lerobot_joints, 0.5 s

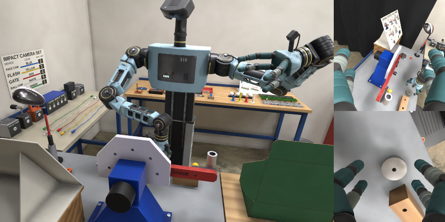R joints 51 18 -86 94 51 -87 -75, 372 -13 873, 0 -5 -100, -88 47 -3, 74, tips 19 -45 131, 19 45 131, -19 45 131, -19 -46 131. L joints 65 64 -27 79 129 -80 54, 542 305 1378, 39 -87 -30, -87 -45 20, 112, tips 18 66 131, 19 -66 131, -19 -66 131, -19 66 131. Torso joints 823. Base. Camera 1203 191 1513, -90 -19 -39, -22 97 4
{"right_j1.pos": 50.7, "right_j2.pos": 17.6, "right_j3.pos": -86.4, "right_j4.pos": 94.0, "right_j5.pos": 51.2, "right_j6.pos": -86.9, "right_j7.pos": -74.8, "right_grip.pos": 67, "right_thumb_x.pos": 18.6, "right_thumb_y.pos": -45.3, "right_thumb_z.pos": 131.1, "right_index_x.pos": 18.6, "right_index_y.pos": 45.3, "right_index_z.pos": 131.4, "right_middle_x.pos": -18.6, "right_middle_y.pos": 45.1, "right_middle_z.pos": 131.3, "right_ring_x.pos": -18.6, "right_ring_y.pos": -45.5, "right_ring_z.pos": 131.4, "left_j1.pos": 64.7, "left_j2.pos": 64.2, "left_j3.pos": -27.3, "left_j4.pos": 79.2, "left_j5.pos": 128.8, "left_j6.pos": -80.5, "left_j7.pos": 53.8, "left_grip.pos": 100, "left_thumb_x.pos": 18.5, "left_thumb_y.pos": 65.8, "left_thumb_z.pos": 130.9, "left_index_x.pos": 18.6, "left_index_y.pos": -66.4, "left_index_z.pos": 130.9, "left_middle_x.pos": -18.6, "left_middle_y.pos": -65.7, "left_middle_z.pos": 131.0, "left_ring_x.pos": -18.6, "left_ring_y.pos": 66.1, "left_ring_z.pos": 130.8, "t1.pos": 823.0, "forward.pos": 0.0, "left.pos": 0.0, "turn_left.pos": 0.0}

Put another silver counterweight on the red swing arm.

{"right_j1.pos": 49.5, "right_j2.pos": 16.0, "right_j3.pos": -87.1, "right_j4.pos": 91.6, "right_j5.pos": 50.6, "right_j6.pos": -82.9, "right_j7.pos": -78.2, "right_grip.pos": 67, "right_thumb_x.pos": 18.6, "right_thumb_y.pos": -45.6, "right_thumb_z.pos": 131.8, "right_index_x.pos": 18.6, "right_index_y.pos": 45.7, "right_index_z.pos": 131.6, "right_middle_x.pos": -18.6, "right_middle_y.pos": 45.4, "right_middle_z.pos": 131.3, "right_ring_x.pos": -18.6, "right_ring_y.pos": -45.9, "right_ring_z.pos": 131.4, "left_j1.pos": 64.6, "left_j2.pos": 64.2, "left_j3.pos": -27.2, "left_j4.pos": 79.3, "left_j5.pos": 128.9, "left_j6.pos": -80.4, "left_j7.pos": 53.8, "left_grip.pos": 100, "left_thumb_x.pos": 18.5, "left_thumb_y.pos": 66.0, "left_thumb_z.pos": 130.8, "left_index_x.pos": 18.6, "left_index_y.pos": -65.9, "left_index_z.pos": 130.4, "left_middle_x.pos": -18.6, "left_middle_y.pos": -66.5, "left_middle_z.pos": 131.0, "left_ring_x.pos": -18.6, "left_ring_y.pos": 66.2, "left_ring_z.pos": 130.8, "t1.pos": 823.0, "forward.pos": 0.0, "left.pos": 0.1, "turn_left.pos": 0.0}
